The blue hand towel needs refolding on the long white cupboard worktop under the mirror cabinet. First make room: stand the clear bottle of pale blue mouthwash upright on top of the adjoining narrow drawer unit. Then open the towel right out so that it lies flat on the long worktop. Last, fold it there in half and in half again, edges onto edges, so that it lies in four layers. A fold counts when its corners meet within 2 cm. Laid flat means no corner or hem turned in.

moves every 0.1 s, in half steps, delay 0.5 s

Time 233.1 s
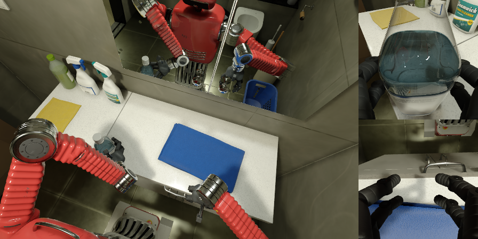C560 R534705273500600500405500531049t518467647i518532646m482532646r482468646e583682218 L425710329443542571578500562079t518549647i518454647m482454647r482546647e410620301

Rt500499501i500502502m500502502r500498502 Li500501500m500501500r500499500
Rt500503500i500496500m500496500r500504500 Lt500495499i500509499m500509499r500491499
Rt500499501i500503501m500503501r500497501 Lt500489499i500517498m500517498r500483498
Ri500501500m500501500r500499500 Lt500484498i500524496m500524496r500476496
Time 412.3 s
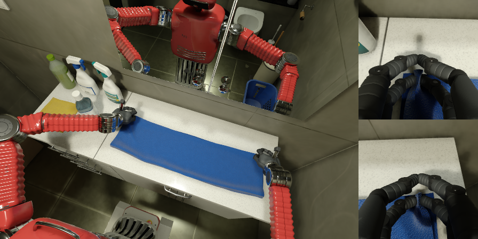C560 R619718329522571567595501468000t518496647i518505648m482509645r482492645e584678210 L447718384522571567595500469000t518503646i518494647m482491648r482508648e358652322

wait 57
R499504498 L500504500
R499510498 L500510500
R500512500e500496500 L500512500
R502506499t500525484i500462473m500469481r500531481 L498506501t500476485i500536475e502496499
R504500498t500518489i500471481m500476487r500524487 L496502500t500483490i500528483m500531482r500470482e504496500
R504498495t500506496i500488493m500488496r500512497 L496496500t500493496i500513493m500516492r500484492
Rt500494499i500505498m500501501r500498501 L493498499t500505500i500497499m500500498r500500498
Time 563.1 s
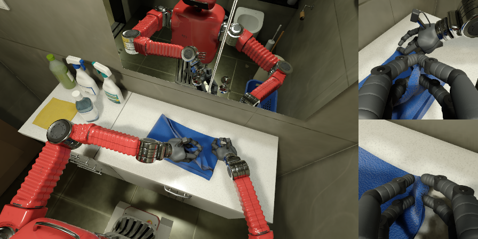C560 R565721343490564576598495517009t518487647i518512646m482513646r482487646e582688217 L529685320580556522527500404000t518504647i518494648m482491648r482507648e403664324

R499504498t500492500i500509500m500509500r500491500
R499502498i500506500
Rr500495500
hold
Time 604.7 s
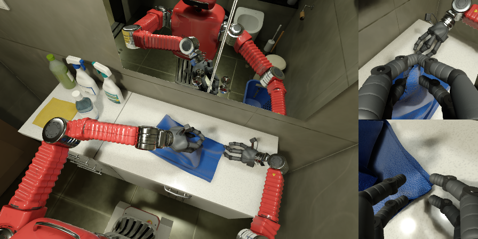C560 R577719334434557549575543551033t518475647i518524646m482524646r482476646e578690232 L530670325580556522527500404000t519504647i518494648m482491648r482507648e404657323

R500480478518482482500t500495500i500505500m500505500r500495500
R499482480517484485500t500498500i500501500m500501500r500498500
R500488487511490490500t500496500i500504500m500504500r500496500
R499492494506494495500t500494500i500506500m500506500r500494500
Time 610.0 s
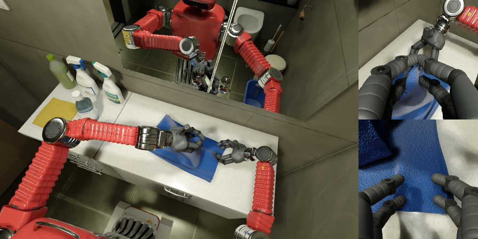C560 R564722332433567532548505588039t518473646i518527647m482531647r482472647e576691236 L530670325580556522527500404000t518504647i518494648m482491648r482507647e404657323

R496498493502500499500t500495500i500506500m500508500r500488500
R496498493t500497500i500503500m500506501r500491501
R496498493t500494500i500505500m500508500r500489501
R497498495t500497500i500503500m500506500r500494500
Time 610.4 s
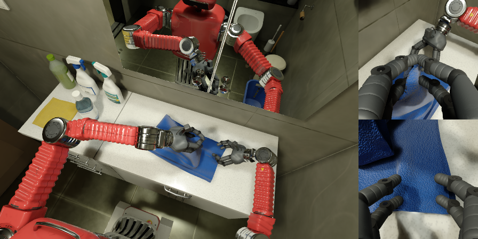C560 R564722331434567533548504588047t518469646i518531647m482535646r482468646e577691234 L530670325580556522527500404000t519504647i518494648m482491648r482507647e404657323

R497498495t500495500i500506500m500508500r500493500
R496498493i500504500m500506500r500501500
R496498493t500494500i500506500m500508500r500501500
R496498493t500497500i500503500m500505500r500503500
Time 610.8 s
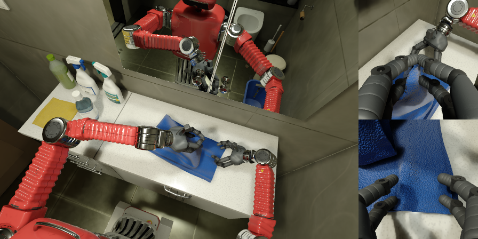C560 R563722330434567533548503588056t518464646i518536647m482541647r482458646e578691232 L530670324580556522527500404000t518504647i518494648m482491648r482507647e404657323

R496498493t500495500i500506500m500507499r500498500
R496498493t500498500i500503500m500504499r500499500
R497498495t500495500i500506500m500506499r500494500
R497498495502500499500t500498500i500502500m500503500r500496500
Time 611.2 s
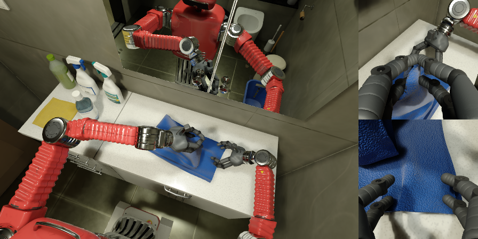C560 R562722329434567533548503588066t518459646i518541647m482546647r482452647e578691231 L530670325580556522527500404000t518504647i518494648m482491648r482507647e404657323

R496498493t500495500i500505500m500505500r500493500
R496498493t500498500i500501500m500502501r500496500
R496498493t500495500i500505500m500505500r500493500
R496498493t500499500i500502500m500502501r500495500
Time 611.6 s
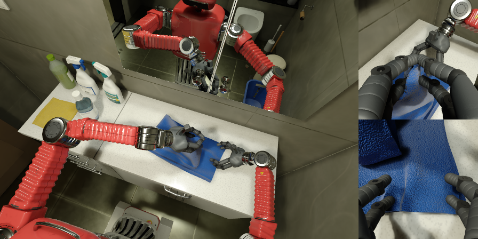C560 R562722328434567533548503588076t518454646i518546647m482552646r482454647e579691229 L530670325580556522527500404000t518504647i518494648m482491648r482507647e404657323

R496498493t500496500i500505500m500504500r500492499
R496498493t500499500i500502500m500502500r500494499
R496498493t500495500i500505500m500505500r500490499
R496498493t500498500i500501500m500503500r500492499
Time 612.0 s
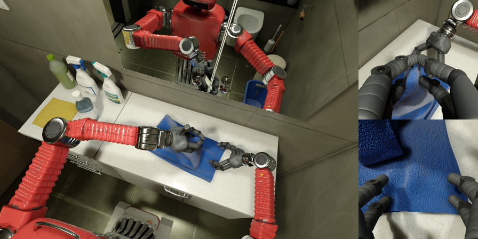C560 R561722327434567534548502588084t518450646i518550647m482555646r482449647e579691228 L530670324580556522527500404000t519504647i518494648m482491648r482507647e404657323

R496498493t500495500i500504500m500507500r500488499
R496498493t500499500i500501500m500505499r500490499
R496498493t500496500i500505500m500508499r500487498
R496498493t500499500i500502500m500506499r500490498
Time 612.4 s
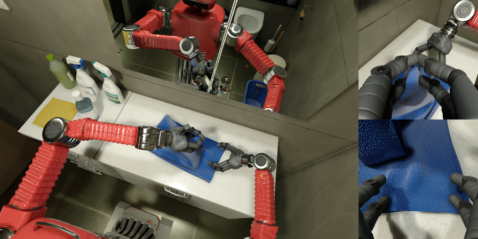C560 R561722326434567534548502588091t518447647i518554647m482556647r482447647e580692227 L530670325580556522527500404000t518504647i518494648m482491648r482507647e404657323

R496498493t500496500i500505500m500509499r500487498
R496498493t500499500i500501500m500505499r500491498
R496498493t500496500i500504500m500508499r500489498
R496496493t500493500i500507500m500509499r500490498e503492492
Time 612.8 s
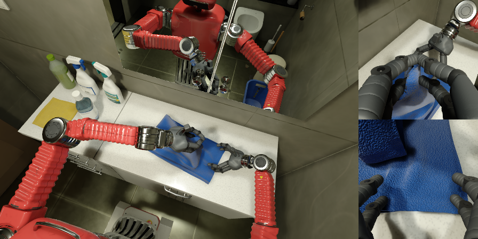C560 R560722325434567534548502588098t518442647i518557647m482558647r482443647e580692225 L530670325580556522527500404000t518504647i518494648m482491648r482507647e404657323

R498492496t500491500i500510500m500506500r500488498
R501484497t500492500i500509500r500490498
R503474496r500498500
R505464497m500499501r500506503
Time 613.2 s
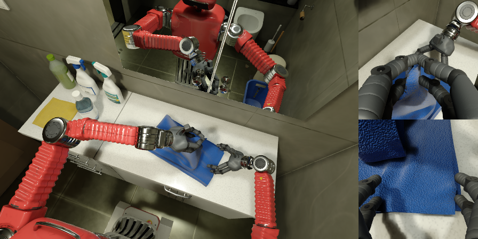C560 R559722323434567534548502588105t518440647i518560647m482565646r482432646e580692224 L530670325580556522527500404000t518504647i518494648m482491648r482507647e404657323

R503466496r500509503
R502474499
R501484497
hold
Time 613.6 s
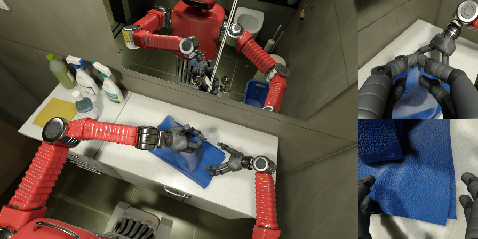C560 R559721323434567534548502588126t518429647i518572647m482573646r482419643e581690223 L530670325580556522527500404000t519504647i518494648m482491648r482507647e404657323

hold
hold
hold
hold
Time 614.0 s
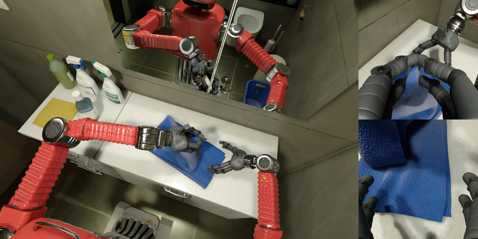C560 R560715323434567534548502588126t518428647i518572647m482572647r482428646e581688223 L530670325580556522527500404000t518504647i518494648m482491648r482507647e404657323

R500496496501502502500t500501500i500498499m500499500r500502500
R502496490499506503500t500505501i500494502m500493502r500508502
R502496483496512505500t500501500i500500499m500499500r500502500
R501498477495516507500t500503500i500498500m500497500r500503500
R501496475495516507500t500503499i500498499m500498499r500503499
R502496474495516507500t500505499i500495499m500495499r500505499
R503496476495516507500t500507500i500493500m500493500r500504500
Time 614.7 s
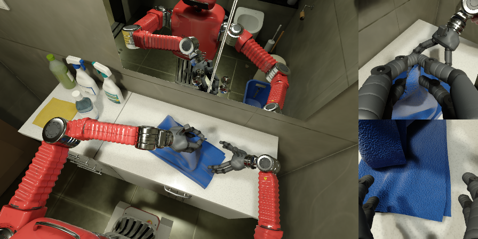C560 R560715322434567535549503587126t518429647i518571647m482571647r482429647e581688223 L530670325580556522527500404000t519504647i518494648m482491648r482507647e404657323

R502496474495518507500t500504500i500491500m500495500r500505500
R501496475495518507500t500506500i500495500m500495500r500506500
R501498475495518507500t500507500i500495500m500495500r500506500
R503496476495516507500t500508500i500496500m500492500r500505500
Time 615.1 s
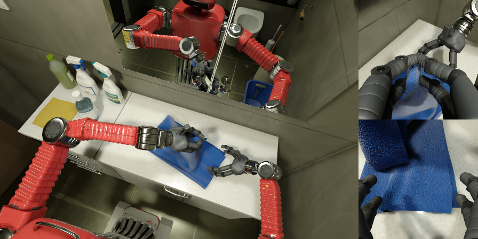C560 R561714318435565539557508581118t518434647i518567647m482566647r482435647e582688216 L530670324580556522527500404000t518504647i518494648m482491648r482507647e404657323

R502496474495516507500t500508500i500494500m500495500r500506500
R501496475495516507500t500507500i500492500m500493500r500505500
R501496475495518507500t500506500i500490500m500495500r500506500
R503496476495518507500t500505500i500489500m500492500r500508500
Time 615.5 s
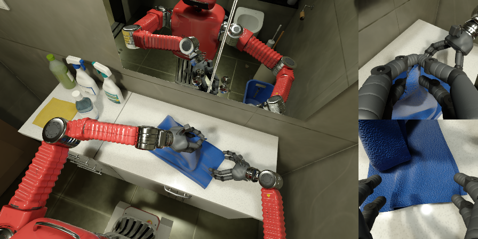C560 R561715313437564545567515572102t518441647i518559647m482560647r482441646e584687207 L530670325580556522527500404000t518504647i518494648m482491648r482507647e404657323

R502496474495518507500t500505500i500495500m500491500
R501496475496516509500t500506500i500495500m500489500r500508500
R501496475496516509500t500506500i500494500m500495500r500506500
R503498476495516507500t500506500i500491500m500495500r500508500
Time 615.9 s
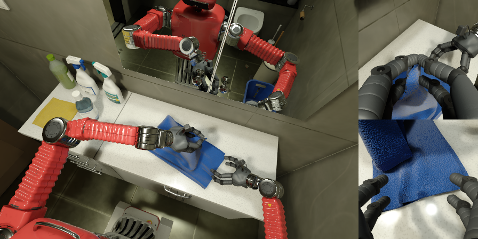C560 R562714308440562550575521563085t518451647i518552647m482552647r482447646e584685199 L530670325580556522527500404000t518504647i518494648m482491648r482507647e404657323

R501498477493516508500i500495500m500495500
R497500481495512507500t500505500i500495500r500505500
R494506485495510507500t500506500i500495500m500494500r500506500
R490512489497504506500i500495500m500495500
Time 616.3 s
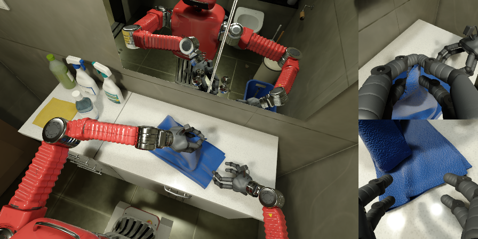C560 R563714304443561556581528552070t518457647i518544647m482542647r482456646e583682191 L530670325580556522527500404000t518504647i518494648m482491648r482507647e404657323

R487514493497502506500t500505500i500495500m500494500r500506500
R487516496497500506500t500505500i500495500m500495500r500505500
R487516496497500508500t500505500i500495500m500495500r500506500
R487514498497500508500t500505500i500495500m500495500r500505500
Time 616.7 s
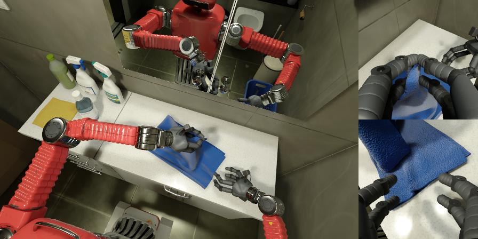C560 R563714300446560559584534543059t518463647i518537647m482537647r482462646e582679184 L530670325580556522527500404000t518504647i518494648m482491648r482507647e404657323

R486512498497500506500t500505500i500494500m500495500r500505500
R484508504t500505500i500495500m500495500r500505500
R481502507t500502499i500496499m500496499r500503499
R480498510t500509497i500486496m500486496r500513496
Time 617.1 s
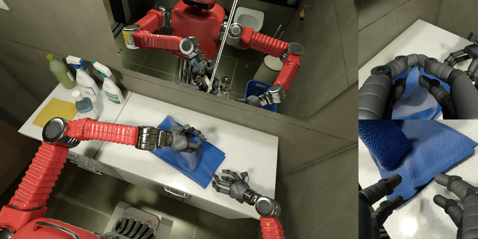C560 R560718298444559558583540540045t518470647i518531647m482531647r482469647e582679183 L530670325580556522527500404000t518504647i518494648m482491648r482507647e404657323

R479496511t500501500i500499500m500499500r500502500
R479496511t500504499i500494498m500494498r500506499
R480496510t500496502i500506502m500505502r500495502
R481496512
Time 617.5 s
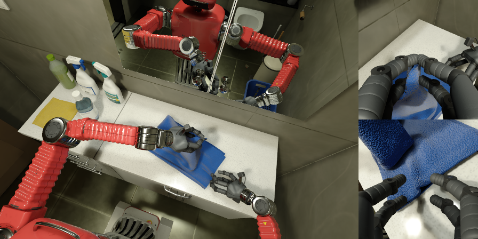C560 R557721299442558557581544539032t518476647i518524647m482525647r482475646e582680184 L530670325580556522527500404000t518504647i518494648m482491648r482507648e404657323

R485498515
R494498519
R505498522
R513496525
